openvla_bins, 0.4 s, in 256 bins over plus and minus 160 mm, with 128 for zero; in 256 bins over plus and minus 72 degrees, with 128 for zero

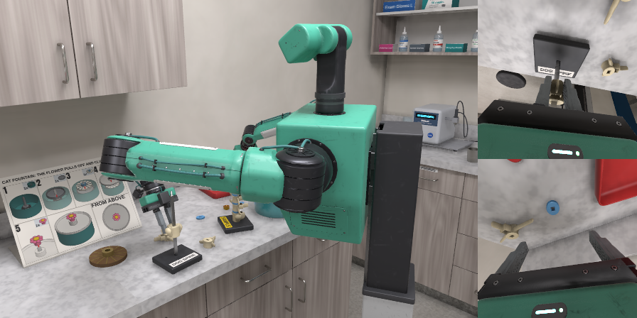R 16 21 2038, -19 64 74, -93 13 -34, 110. L -223 221 1298, 35 93 -6, 70 -22 68, 22. Base. Camera 679, -3 -96 -28

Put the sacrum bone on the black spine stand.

128 128 128 128 128 128 255 129 136 130 128 128 128 32 128 128 128
